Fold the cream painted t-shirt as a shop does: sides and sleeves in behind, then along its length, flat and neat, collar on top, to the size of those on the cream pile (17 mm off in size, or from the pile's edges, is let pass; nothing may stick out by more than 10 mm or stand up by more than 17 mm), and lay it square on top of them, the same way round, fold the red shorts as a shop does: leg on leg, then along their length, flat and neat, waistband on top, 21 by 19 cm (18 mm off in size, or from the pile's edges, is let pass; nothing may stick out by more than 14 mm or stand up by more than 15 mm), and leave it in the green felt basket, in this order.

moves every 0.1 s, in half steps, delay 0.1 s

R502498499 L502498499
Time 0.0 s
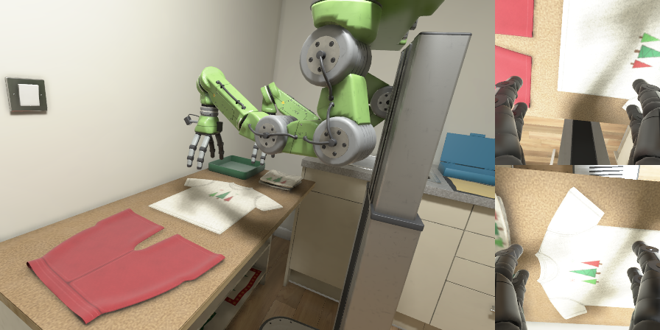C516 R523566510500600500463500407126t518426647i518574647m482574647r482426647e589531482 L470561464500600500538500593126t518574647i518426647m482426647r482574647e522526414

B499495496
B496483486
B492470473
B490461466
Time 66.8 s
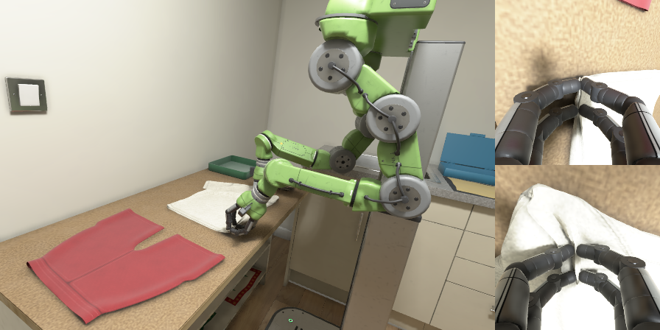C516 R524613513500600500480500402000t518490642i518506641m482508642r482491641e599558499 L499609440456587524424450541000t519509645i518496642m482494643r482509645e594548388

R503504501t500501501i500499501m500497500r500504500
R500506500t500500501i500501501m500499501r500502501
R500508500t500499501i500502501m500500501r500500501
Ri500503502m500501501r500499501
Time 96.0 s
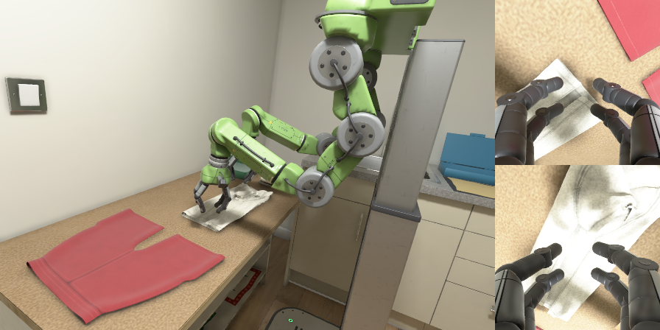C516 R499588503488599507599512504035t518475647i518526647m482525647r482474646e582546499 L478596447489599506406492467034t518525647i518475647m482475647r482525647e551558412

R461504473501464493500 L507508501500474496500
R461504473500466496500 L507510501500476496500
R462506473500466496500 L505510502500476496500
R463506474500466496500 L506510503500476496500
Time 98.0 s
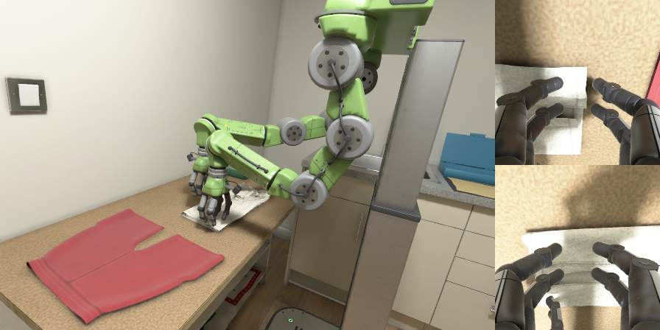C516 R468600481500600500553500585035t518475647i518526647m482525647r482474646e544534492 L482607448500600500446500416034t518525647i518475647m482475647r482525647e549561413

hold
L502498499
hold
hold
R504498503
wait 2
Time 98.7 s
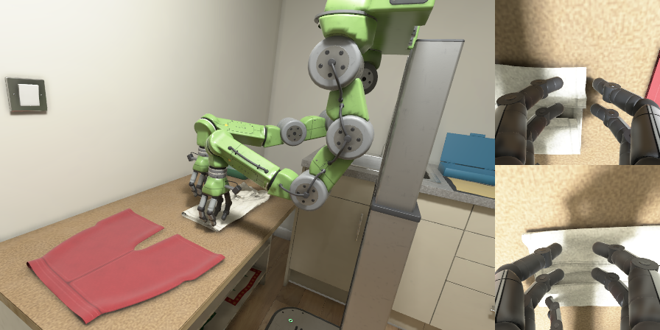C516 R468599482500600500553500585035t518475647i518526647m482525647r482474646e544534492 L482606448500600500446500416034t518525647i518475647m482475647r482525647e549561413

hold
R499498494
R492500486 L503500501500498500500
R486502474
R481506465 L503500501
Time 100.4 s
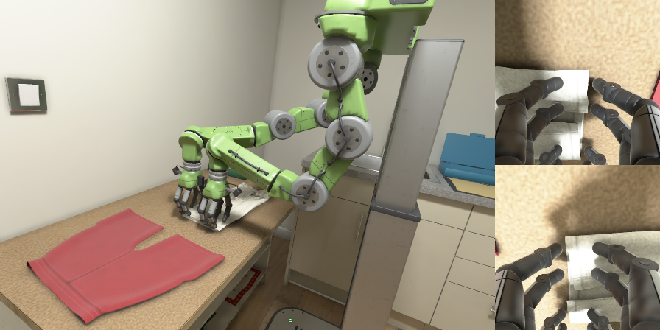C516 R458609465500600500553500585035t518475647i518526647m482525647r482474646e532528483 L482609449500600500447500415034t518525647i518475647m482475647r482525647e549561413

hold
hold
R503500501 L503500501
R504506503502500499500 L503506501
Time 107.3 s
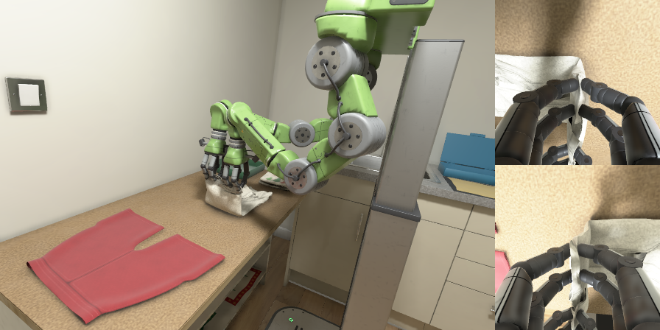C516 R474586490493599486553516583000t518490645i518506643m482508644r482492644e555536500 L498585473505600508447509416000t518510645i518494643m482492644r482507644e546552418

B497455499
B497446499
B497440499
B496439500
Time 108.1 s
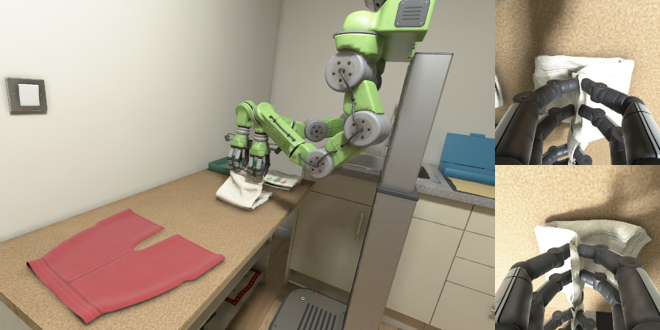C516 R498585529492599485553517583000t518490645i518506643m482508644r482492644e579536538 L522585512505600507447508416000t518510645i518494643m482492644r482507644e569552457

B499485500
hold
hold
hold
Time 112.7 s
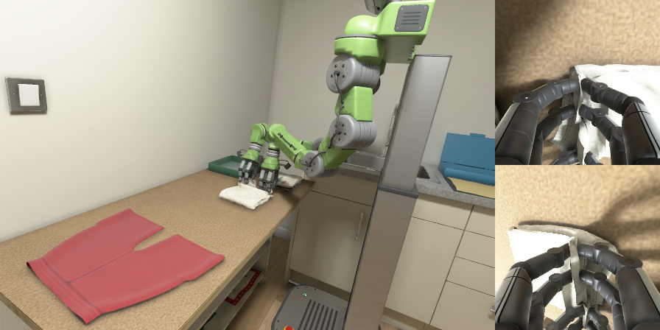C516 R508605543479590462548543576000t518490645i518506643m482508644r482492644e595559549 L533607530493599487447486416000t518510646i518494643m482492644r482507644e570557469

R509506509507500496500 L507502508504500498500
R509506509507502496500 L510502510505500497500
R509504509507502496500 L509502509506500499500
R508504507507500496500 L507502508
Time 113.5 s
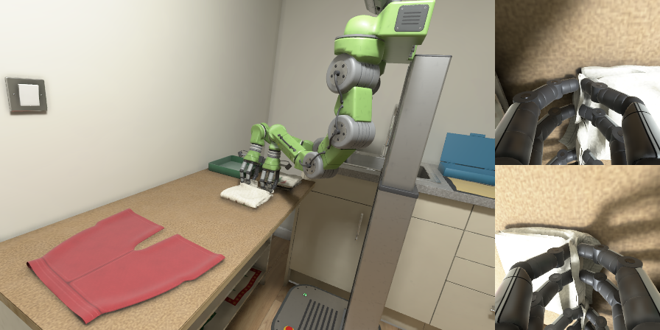C516 R510607546483593468550536579000t518490645i518506643m482508644r482492644e595559548 L535608533495600492447490416000t518510646i518494643m482492644r482507644e570558469

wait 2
Rt500512494i500486494m500484493r500517492 Lt500487494i500515493m500517492r500483492
Rt500503499i500498500m500497499r500504499 Lt500497499i500502500m500504499r500497499
Rt500496501i500508503m500506502r500494502 Lt500504501i500492503m500494502r500506502
Rt500495501i500509503m500507502r500493502 Lt500505501i500490503m500493502r500508502
Rt500495501i500509503m500508503r500493502 Lt500506501i500490503m500492502r500508502
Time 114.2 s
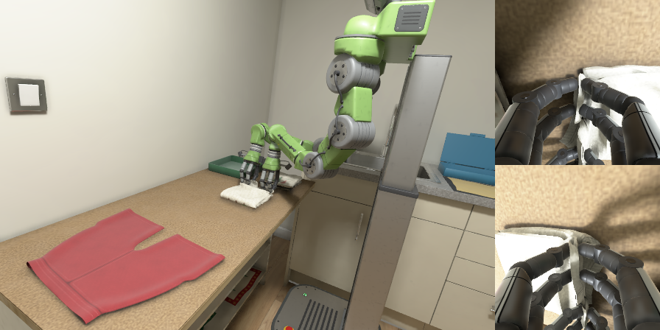C516 R510607546483593468550536579008t518487646i518512645m482512645r482488646e595559548 L535608533495600492447491416008t518512646i518489646m482488646r482511646e570558469

Ri500505502m500504502r500496501 Lt500503500i500495501m500496501r500505501
Rt500499500i500501500r500499500 Li500499500r500501500
Rt500498500i500502500m500502500r500497500 Lt500502500i500498500m500498500r500502500
R503498501t500498500 L503498501i500498500r500502500
R504498503t500498500 L504498503t500503500i500497500m500497500r500503500
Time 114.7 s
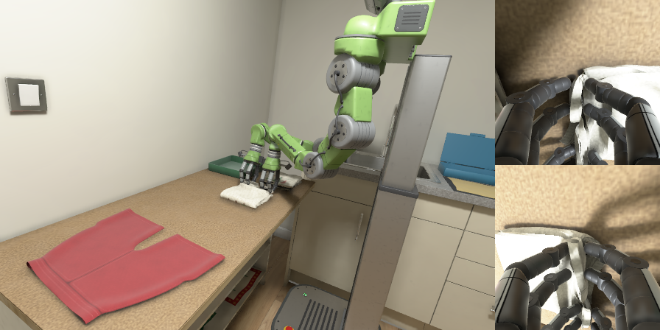C516 R510607546483593468550536579018t518483647i518517647m482517647r482483647e595559548 L535608533495600492447491416018t518517647i518483647m482483647r482516647e570558469

R505498504t500496500i500504500m500504500r500496500 L505498504t500504500i500496500m500496500r500505500
R506498506t500498500i500502500m500502500r500498500 L505498504t500502500i500498500m500498500r500503500
R506496506t500494500i500506500m500506500r500495500 L505496504t500505500i500495500m500494500r500506500
R505494504t500498500i500502500m500502500r500498500 L505494504t500502500i500498500m500497500r500502500
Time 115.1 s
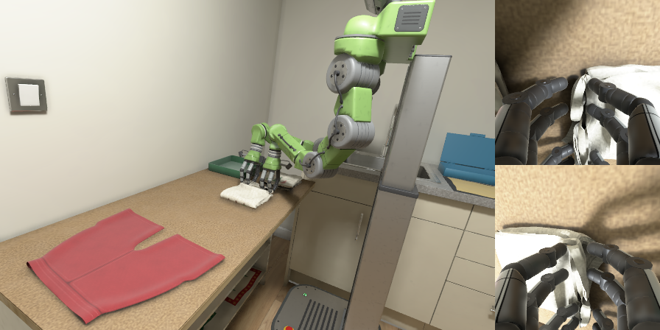C516 R511607548483593468550536579024t518480647i518520647m482520647r482480647e595559549 L535608534495600492447491416024t518520647i518480647m482480647r482521647e570558470

R502490504t500494500i500506500m500506500r500494500 L505492504t500506500i500494500m500494500r500505500
R501488502 L504490503
R503490501t500497500 L503492501
R502496499
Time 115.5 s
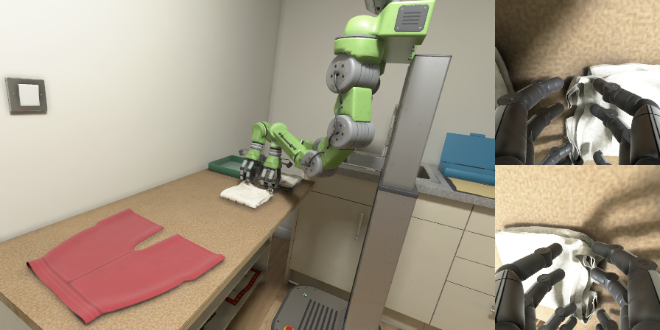C516 R511605548483593468550536579035t518474647i518525647m482525647r482474647e595558549 L536607535495600492447491416035t518526647i518474647m482474647r482525647e570558470

Lr500501500
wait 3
R502494499 L501494497
R502490499502500499500t500499500i500501500 L501490497m500499500r500501500
R501482497504500498500 L499482498502500499500
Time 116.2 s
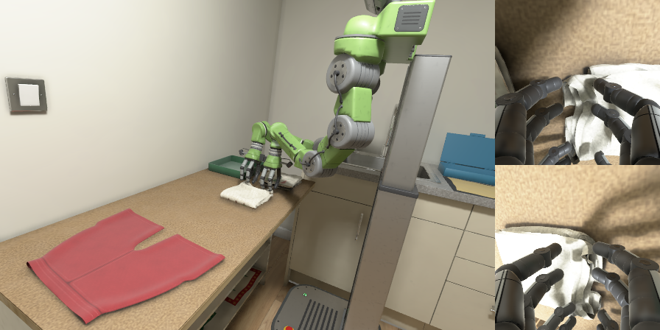C516 R511605548483593468550536579036t518474647i518526647m482526647r482474647e595558549 L536606535495600492447491416036t518526647i518474647m482474647r482526647e570557470

R501474497m500502500r500499500 L500474500504498498500t500501500i500499500
R500464496504498500500t500499500i500501500 L501466497504498498500m500499500r500501500
R499462494506498499500t500499500i500501500r500498500 L499462494504498498500t500502500i500498500m500499500r500501500
R497466490507498496500 L498464492505498497500
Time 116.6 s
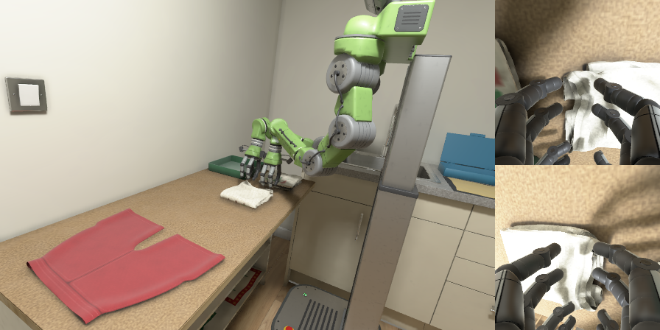C516 R511599548484594471550533580038t518473647i518527647m482527647r482473647e594557548 L536600535497600494448493415038t518527647i518473647m482473647r482527647e569555470

R495472487509498495500 L496470489505498497500r500501500
R490482482509500495500 L493482483505500497500
R487492475509500495500 L489492476
R483496468507500496500 L482496467504500498500
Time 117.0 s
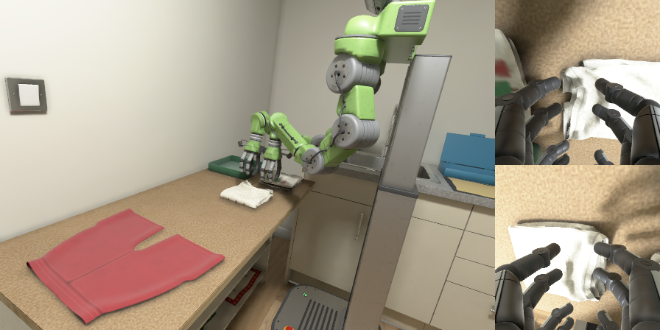C516 R509595545487596476550527582039t518472647i518528647m482528647r482472647e590554547 L534595532499600498448498414040t518528647i518472647m482472647r482528647e570555467

R479498461507500496500 L477496458504500498500
R475498454507500496500 L472498449505500497500
R472498449509500495500 L469498444
R470498446509500495500 L466498441504500498500
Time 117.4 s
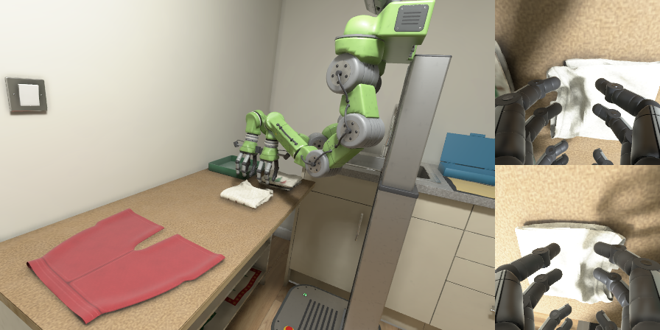C516 R504595537490598481551521583039t518472647i518528647m482528647r482472647e584552543 L529595523501600502448502414040t518528647i518472647m482472647r482528647e572555461

R468496445507500496500 L466496441
R468496445507500496500 L466496441502500499500
R470498448508500498500 L467498443502500499500
R471498452508500498500 L471500447
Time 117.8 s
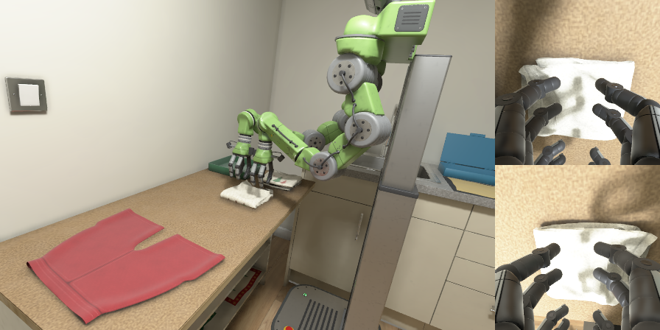C516 R498594528493599486552515584039t518472647i518528647m482528647r482472647e578549539 L523594513502600504448504414040t518528647i518472647m482472647r482528647e573555458

R475498454507500496500 L474500453
R477502458509500495500 L478506460
R481510465510500497500 L482510467
R484518470508500498500 L486518474
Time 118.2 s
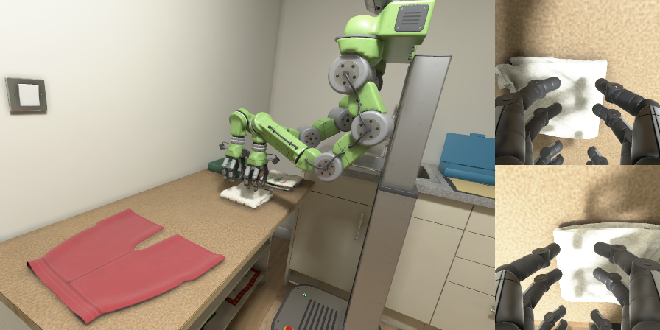C516 R492595517497600494552507585039t518472647i518528647m482528647r482472647e569542532 L516595502502600505448505415040t518528647i518472647m482472647r482528647e575555456

R487522475507500496500 L488524477
R490522482505500497500 L492522481
R492518486504500500500 L496518489
R497512490503500501500 L498512492
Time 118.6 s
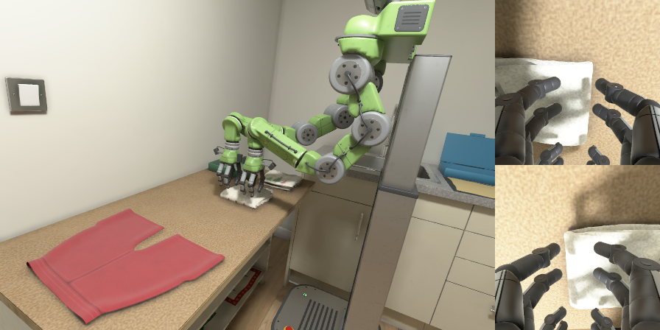C516 R489600513500600499552501586039t518472647i518528647m482528647r482472647e564539529 L513600497502600504448505415040t518528647i518472647m482472647r482528647e576556455

R500506496 L500508496
R502502499500500500500
hold
hold
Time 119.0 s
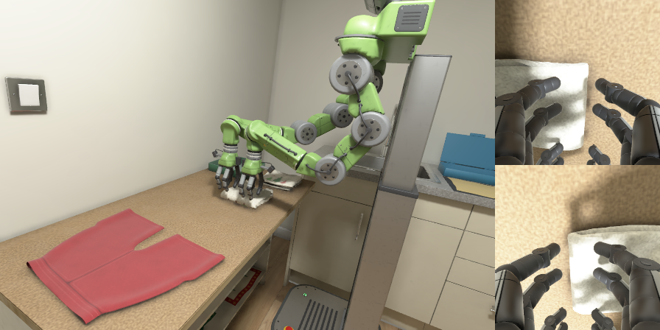C516 R488601511500600500552500585039t518472647i518528647m482528647r482472647e564539528 L513601496502600504448505415040t518528647i518472647m482472647r482528647e576557455

hold
hold
hold
R504496503 L505498502
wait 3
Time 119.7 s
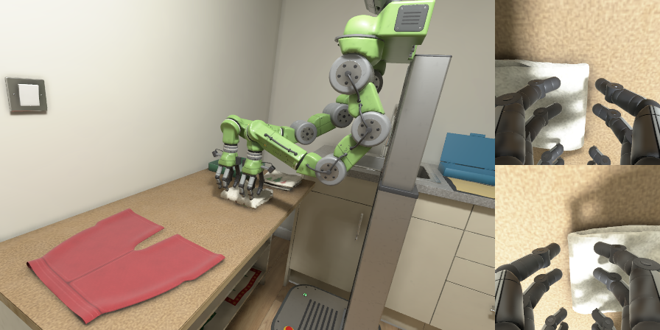C516 R488601512500600500552500585039t518472647i518528647m482528647r482472647e564539528 L513601496502600504448504415040t518528647i518472647m482472647r482528647e576557455

R503504501502500499500 L503502501502500499500
R504508500504500498500 L503508501
R505512502507500496500 L504512503504500498500
R505516502510500497500 L504516503505500497500
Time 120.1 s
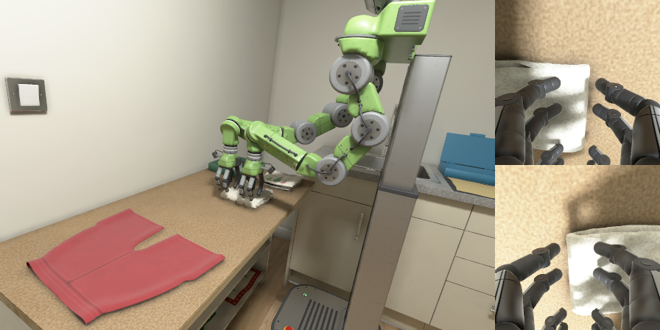C516 R489603512501600501552498585039t518472647i518528647m482528647r482472647e563538528 L513603496503600505448506415040t518528647i518472647m482472647r482528647e576557455

R506518499510500497500 L503518501505500497500
R506518499507500496500 L505518502504500498500
R505514502507500496500 L505514502504500500500
R505510502 L505510502
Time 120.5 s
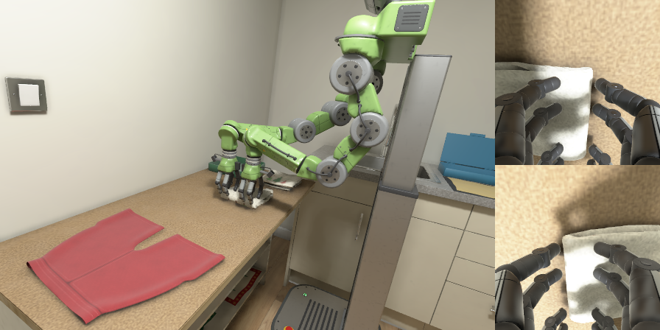C516 R489606512504600507552491585039t518472647i518528647m482528647r482472647e562537526 L514606497505600508448509415040t518528647i518472647m482472647r482528647e577558454

L503506501
R503500501
hold
hold
hold
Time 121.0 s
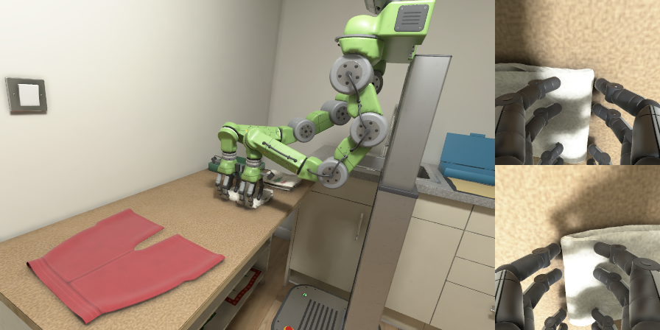C516 R489608512505599509552490585039t518472647i518528647m482528647r482472647e561536525 L514608497505599509448510415040t518528647i518472647m482472647r482528647e577559454

R503506501 L503504501
R503512501502500499500 L503510501
R504516503 L503510501
R503516501 L503508501
R504518500 L503506501
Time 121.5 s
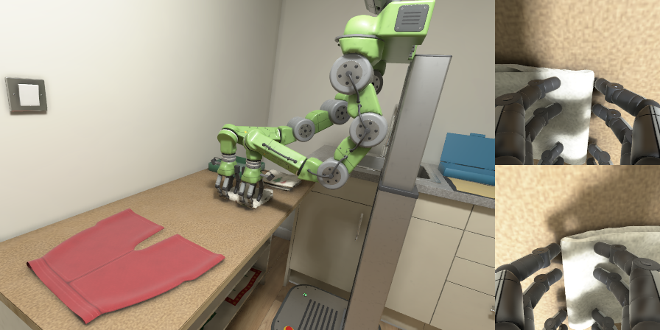C516 R490610512506599510552489585039t518472647i518528647m482528647r482472647e560535525 L514609497505599509449510415040t518528647i518472647m482472647r482528647e578559454

R503516501 L503506501
R504512503
R504508503m500500499 L503502501
L500504500
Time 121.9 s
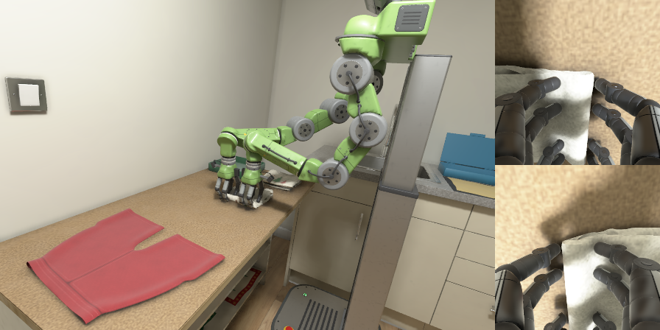C516 R490613512505599510552489585039t518472647i518528647m482528647r482472647e559534525 L514610497505599509448510415040t518528647i518472647m482472647r482528647e578560454

Ri500501500 L500504500
Rm500500501 L501504502
L503504501
Ri500501500 L503504501
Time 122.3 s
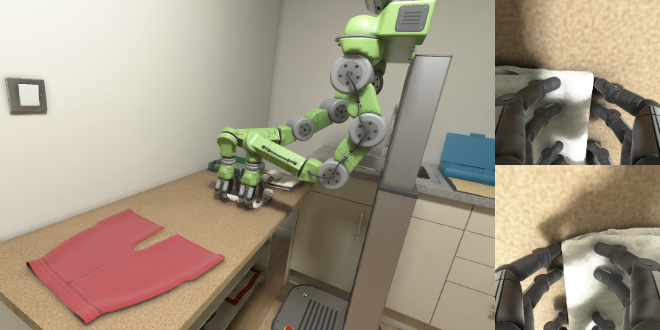C516 R489613512506599510552488585039t518472647i518528647m482528646r482472647e559534525 L514611497505599509449510415040t518528647i518472647m482472647r482528647e578560454

R504506503
R504508503m500500501 L501502502
Rt500502500i500498500m500498501r500502500 L501504502t500498500i500502500m500501500r500498500
R505506504t500504499i500495499m500496500r500506499 L504506503t500495499i500508498m500508498r500492498
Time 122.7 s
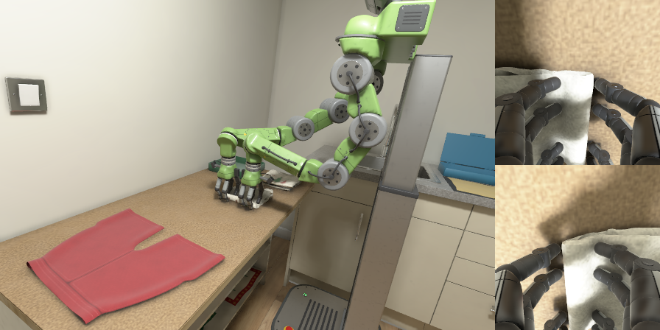C516 R489613512506599510552488585040t518472647i518528646m482528646r482472647e559534525 L514612497505599509448510415040t518528647i518472647m482473647r482528647e578560454

Rt500510497i500486497m500487497r500515496 L505504504t500498500i500502500m500502500r500498500
R506506506t500517494i500476492m500476492r500525491 L505504504t500496499i500506499m500506499r500494499
R505506504t500501501i500499501m500502501r500501501 L502504504t500487496i500519494m500519494r500482494
R504504503t500502501i500496500m500495500r500504500 L504504503t500477492i500531487m500531487r500469487
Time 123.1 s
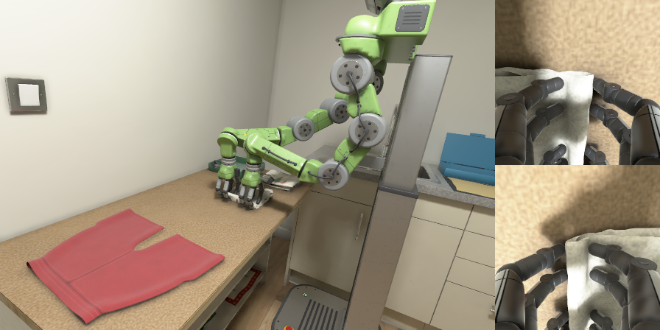C516 R490613513506599510552488585012t518485643i518513642m482516643r482488642e560535525 L514613498505599510448511415031t518524646i518477646m482477646r482523646e578560454

R506504503t500509498i500487496m500485496r500514496 L504506503t500477491i500532485m500533485r500468485
R507506505t500520492i500475489m500475490r500527487 L505504504t500484493i500522489m500524489r500477489
R507506505t500519492i500475488m500474489r500526487 L505504504t500487495i500519492m500521491r500480491
R506508506t500513495i500483492m500480492r500519491 L505506504r500480491
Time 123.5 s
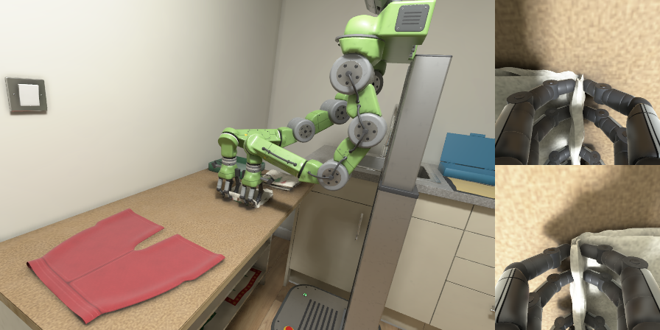C516 R490613513505599510552489585004t518489643i518509642m482512642r482491643e560536526 L515613498504599509448510415004t518511642i518491641m482490642r482510642e578560454

R506508506t500512495i500483493m500481493 L505506504t500486494i500521490m500522489r500477489
R507508508t500513495i500482492m500480492r500520491 L506506506t500483493i500523488m500524488r500475488
R508508507t500516493i500478490m500477490r500524488 L506508506t500483492i500524487m500525487r500474487
R508508507t500518491i500476487m500474487r500527485 L507508505t500482492
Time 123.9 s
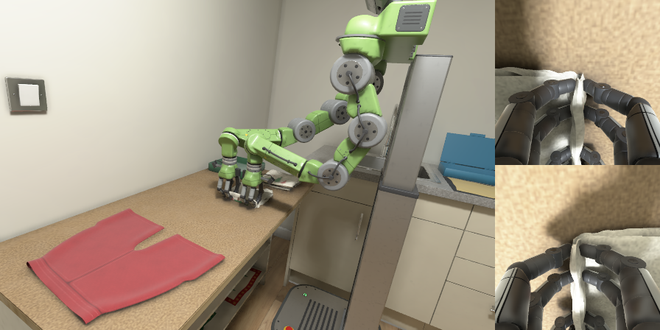C516 R490613514505599510552489585003t519489644i518509643m482511643r482491643e561536526 L515613499504599509448510415004t518511643i518491642m482491643r482511643e578560454

R509508509t500519490i500474486m500473486r500528484 L507506505i500525486m500525486r500473486
R507508510500500500500i500474485r500529484 L508506507
R507508510 Lt500482491i500526486m500526486r500472486
R509508509t500520490 L508506507
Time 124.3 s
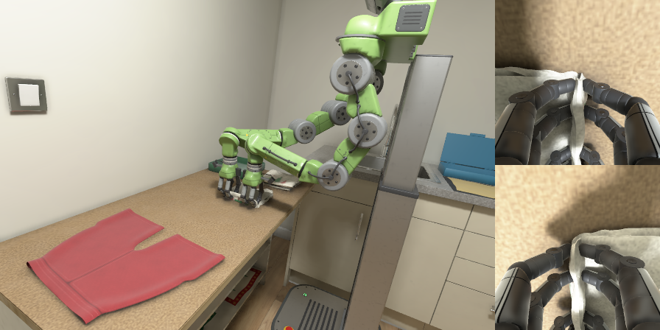C516 R491613514505599509552490585003t519489645i518508643m482511643r482491644e562538527 L515613500504599509449510415004t518511644i518491643m482491643r482511643e578560454

R509508509
R509508509m500473486 L508508507r500472485
Lt500481491m500526485
R507508508 L507508505
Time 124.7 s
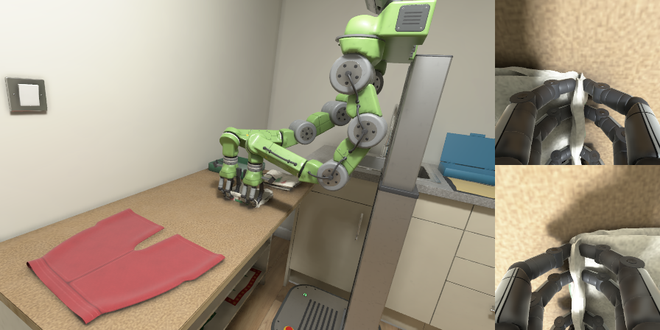C516 R491613515505599509552490585003t519489645i518508643m482511643r482491644e563539527 L516613500504599509448510415004t518511644i518491643m482491643r482511643e578560454

hold
Ri500474485 Lt500481490i500526485r500471485
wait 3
R506504506 L506504503
R506492506e503488501 L506492503e498486501
R506474506e503472501 L505474504e498468501
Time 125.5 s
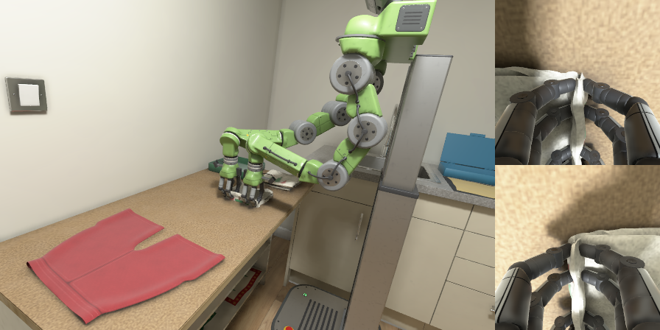C516 R492613515505599509552489585003t519489645i518508643m482511643r482491644e563538527 L516613501504599509448510415004t518511644i518491643m482491643r482511644e578560454

R505456504m500473485e503458501 L504456503i500527485m500527484e498456501
R504446500t500520489m500472485r500530483e502456499 L503444501e498454501
R504446498i500473485e500454500 L504446498r500471484e498454501
R504452498e498454501 L504454498t500480490e496456502
